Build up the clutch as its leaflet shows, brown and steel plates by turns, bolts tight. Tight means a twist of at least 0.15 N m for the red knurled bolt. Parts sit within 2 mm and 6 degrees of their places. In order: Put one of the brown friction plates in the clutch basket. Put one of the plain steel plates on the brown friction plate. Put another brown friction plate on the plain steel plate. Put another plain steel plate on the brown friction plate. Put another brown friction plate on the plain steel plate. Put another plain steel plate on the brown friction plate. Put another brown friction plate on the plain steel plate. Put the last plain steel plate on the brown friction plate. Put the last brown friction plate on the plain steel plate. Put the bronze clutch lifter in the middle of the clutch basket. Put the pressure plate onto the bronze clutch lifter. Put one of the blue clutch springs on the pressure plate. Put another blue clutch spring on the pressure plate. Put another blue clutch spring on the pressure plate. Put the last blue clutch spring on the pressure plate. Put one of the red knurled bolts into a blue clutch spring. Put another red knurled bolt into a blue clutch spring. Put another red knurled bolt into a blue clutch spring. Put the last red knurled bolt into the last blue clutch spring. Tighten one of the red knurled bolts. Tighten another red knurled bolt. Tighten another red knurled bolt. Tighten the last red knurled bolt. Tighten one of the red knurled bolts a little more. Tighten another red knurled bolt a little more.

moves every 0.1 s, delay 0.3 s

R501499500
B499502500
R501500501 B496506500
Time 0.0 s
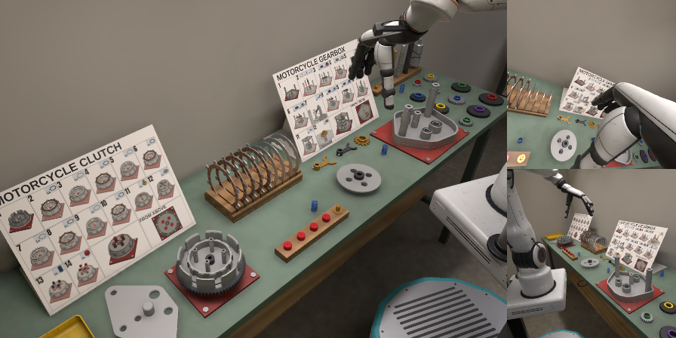C538 R576631499500600500468500595137t521485675i530648677m506649678r482650673l460647646e695569469

B492512500
B488518500
B485524500
B481530500
B478535500
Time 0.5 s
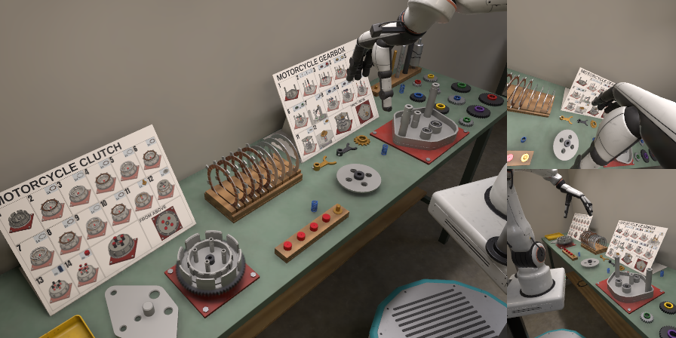C538 R572631495500600499467500595137t521485675i530648677m506649678r482650673l460647646e692569464

B475541500
B472545500
B469548500
B466552500
R501499499 B465555501
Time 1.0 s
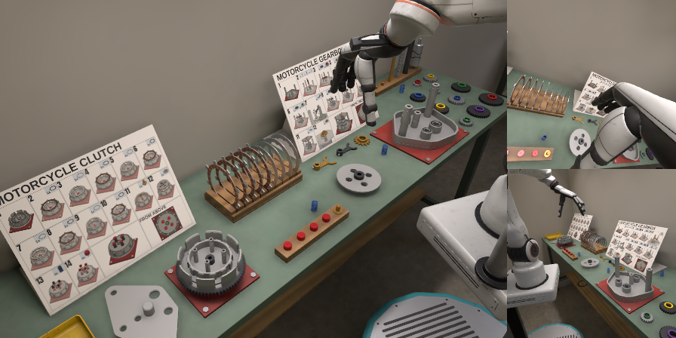C538 R559631479500600500467500595137t521485675i530648677m506649678r482650673l460647646e680569451

B464558501
B463559500
B461561500
B461561500
B462560500
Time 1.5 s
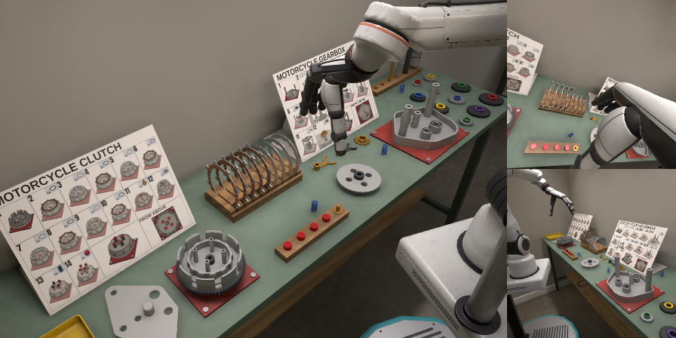C538 R535631449500600500467500595137t521485675i530648677m506649678r482650673l460647646e654569418

B463560500
B463559500
B464557500
B466553500
B467551500
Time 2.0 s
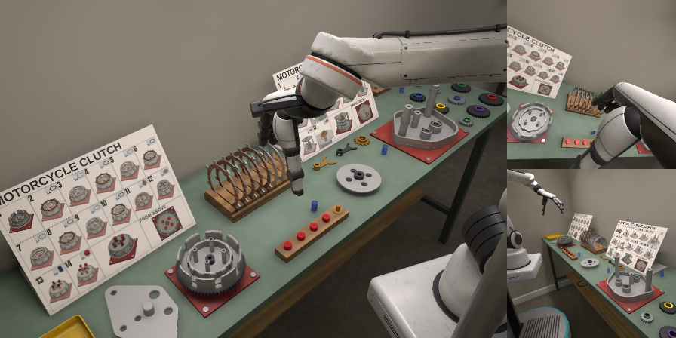C538 R513631421500600500467500595137t521485675i530648677m506649678r482650673l460647646e635569394

B470547500
B473543500
B476538501
B479533501
B483528500
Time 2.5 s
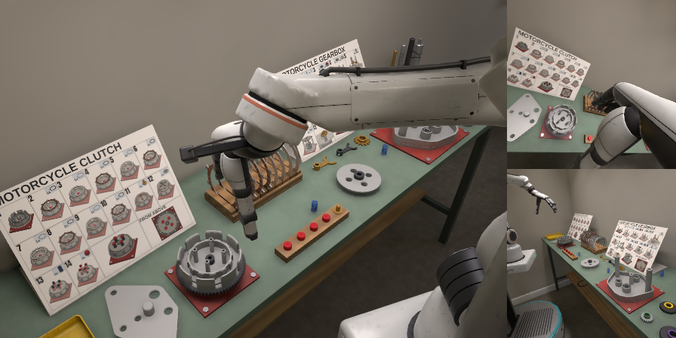C538 R490631393500600500467500595137t521485675i530648677m506649678r482650673l460647646e610569363

B486523500
B490516500
B494509500
B497504500
hold
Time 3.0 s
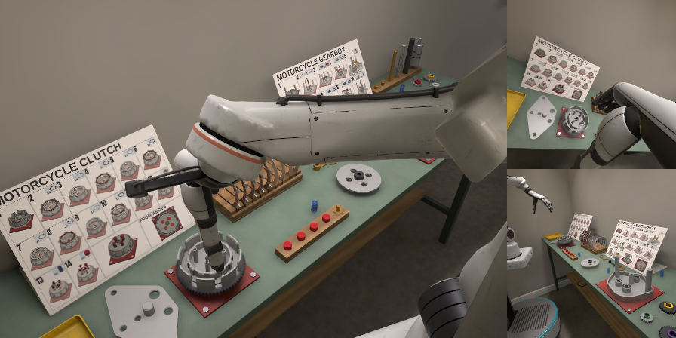C538 R480631381500600500467500594137t521485675i530648677m506649678r482650673l460647646e601569352

hold
hold
R501501500
R501507500e500508500
R501515501e500517500
R501522501e500522500
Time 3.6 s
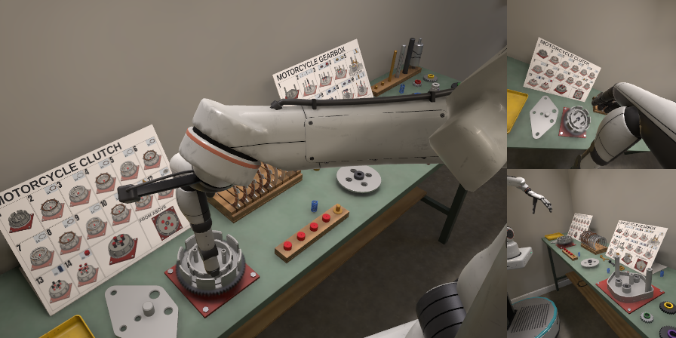C538 R479631379500600500467500594137t521485675i530648677m506649678r482650673l460647646e599569349

R501526501e500522500
R502525500e500521500
R502521500e500521500
R501520500e500521500
R501520501e500521500
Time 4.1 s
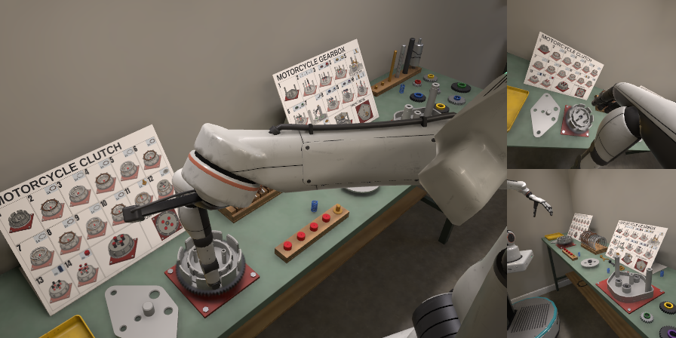C538 R479642379500600500467500594137t521485675i530648677m506649678r482650673l460647646e599580349

R501519501e500521500
R501513501e500521500
R501505500
hold
hold
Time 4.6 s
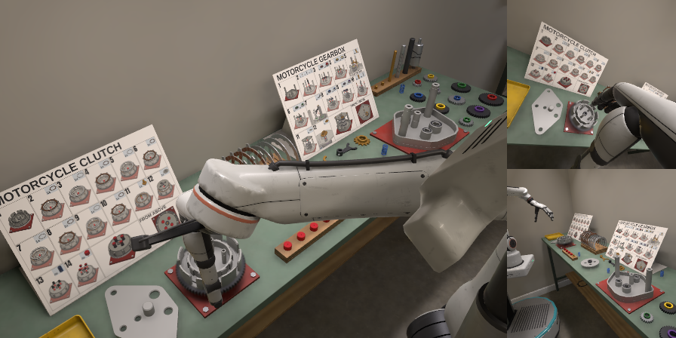C538 R479653379500600500467500594137t521485675i530648677m506649678r482650673l460647646e599591349

hold
hold
hold
Ri499500500m500491500r500498500
Ri496500500m500463493r500472500l501489505
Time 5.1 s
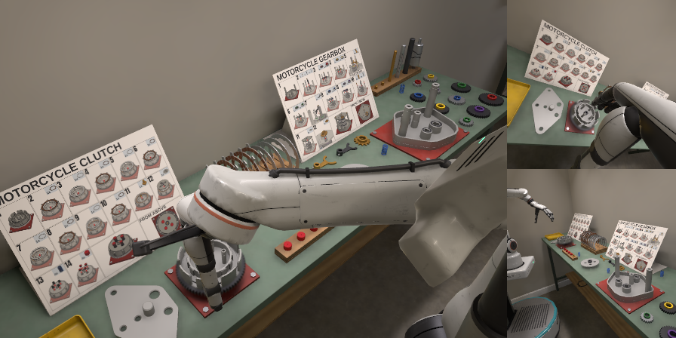C538 R479653379500600500467500594137t521485675i530648677m506649678r482650673l460647646e599592349

Ri493500500m501429466r501427480l505450508
Ri493500499m503430436r503415438l510416479
Rm503460446r503448428l509427439
Rr502485455l508470440
Rm500497490l500499467
Rm500499493r501500497l499503490
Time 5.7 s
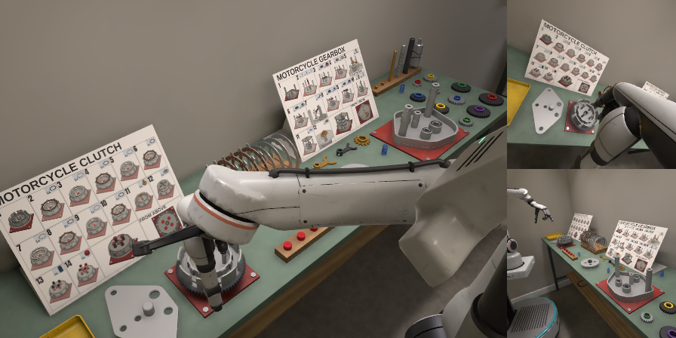C538 R479653379500600500467500595099t521484675i522644678m508564618r485557613l471558621e599592349

R502499503t500502501i500499500r500501494l500500494
R502499513500503500500t500508501i500493500
R503500526499507500500t500511501i500492499
R505502539499510500500t500513501i500492499
R509501549500513501500i500491500
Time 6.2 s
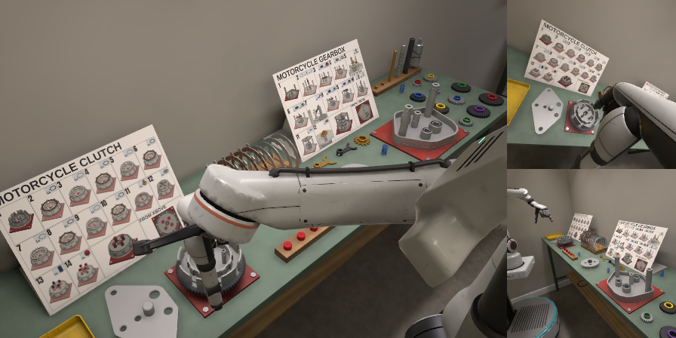C538 R479653380500600500468500595094t521485676i521640679m508562606r486557596l470556586e599592349

R509500553500514501500i500488500
R508498555500514500500t500503498i500488500
R507498554500514500500t500509500i500489500
R507499553500514500500t500511500i500488500
R507500553501514500500t500512500i500488500
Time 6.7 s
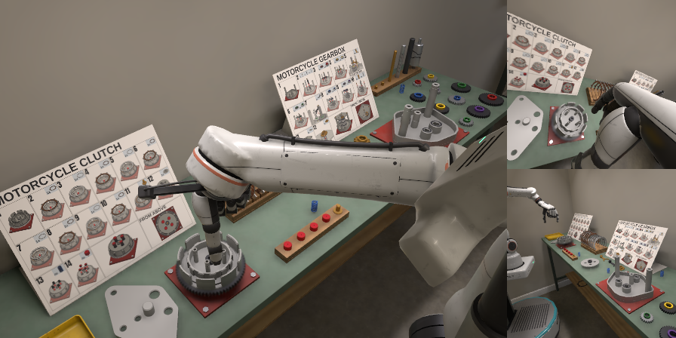C538 R483654407499600497491503600069t522501677i522621678m508562606r486557594l470556585e591591348

R508499553501515500500t500510500i500488500
R508499554501515500500t500510500i500488500
R508499555501514500500t500510500i500488500
R510501555500514500500t500511500i500487500
R512502554500514500500t499511500i500487500
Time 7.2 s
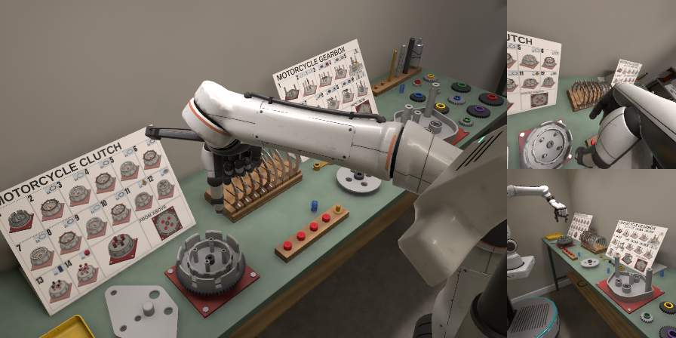C538 R486653433498600495516505599045t522517677i522604678m509561606r486557594l470556585e580591352

R514507552501514500500t500512500i501488500
R515511550501515500500t500512500i501493500
R516515547500515500500t500512500i500496500
R518518546500514500500t500512500
R518519545501514500500t500502499i500498499
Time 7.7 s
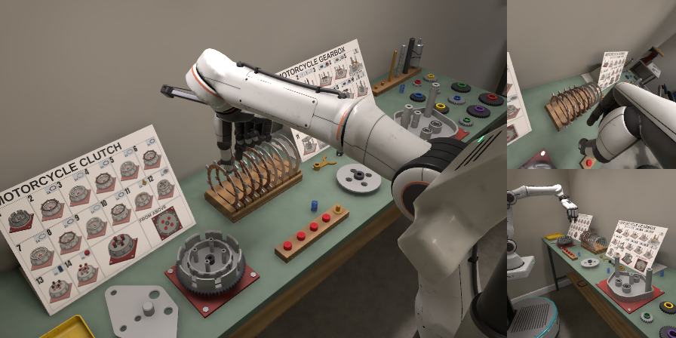C538 R493656465496600494544507590015t522536677i523583679m509561606r486557594l470556585e563596368

R518518545501514500500t500507498i501492497m500500498r500501498l501500498
R518517544500514501500t500503500i500501500m500501500r500501500l501500500
R517516540500512501500
R515516531501509500500t499502501i499504501m500500501r500500501
R511516520501507500500t500505499i500495499m500500499r500500499l500500499
